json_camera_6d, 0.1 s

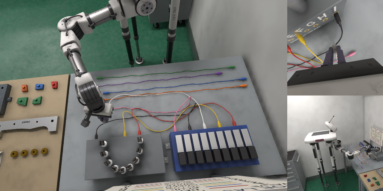R -185 112 784, 4 54 84, -99 -11 11, 13. Base. Camera 824, -6 -39 -92
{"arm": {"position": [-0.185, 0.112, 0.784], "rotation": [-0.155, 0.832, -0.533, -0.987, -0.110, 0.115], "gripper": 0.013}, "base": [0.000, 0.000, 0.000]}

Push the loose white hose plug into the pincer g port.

{"arm": {"position": [-0.163, 0.141, 0.779], "rotation": [0.028, 0.837, -0.547, -0.997, 0.061, 0.042], "gripper": 0.000}, "base": [0.000, 0.000, 0.000]}
